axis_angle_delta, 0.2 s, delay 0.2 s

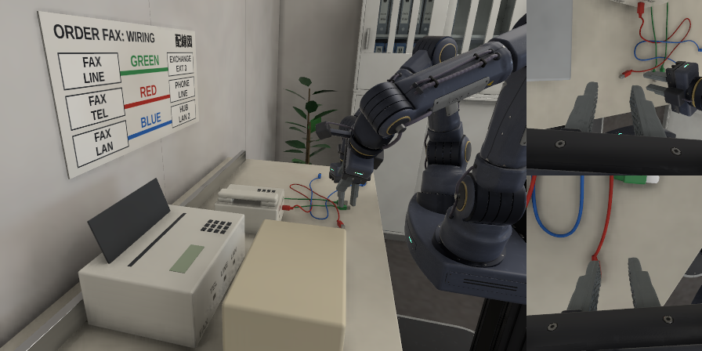R 368 39 66, 0 -1 -100, -89 -45 1, 28. L 383 281 226, 27 -55 -79, 1 -82 58, 33. Base. Camera 373 1021 492, 24 -91 -34, -97 -26 2

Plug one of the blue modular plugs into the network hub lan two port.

right position: 1.1 3.1 -1.4; rotation: 0.75 -0.63 0.21 0.4
left position: 0.0 0.0 0.0
base: 0.0 0.0 0.0
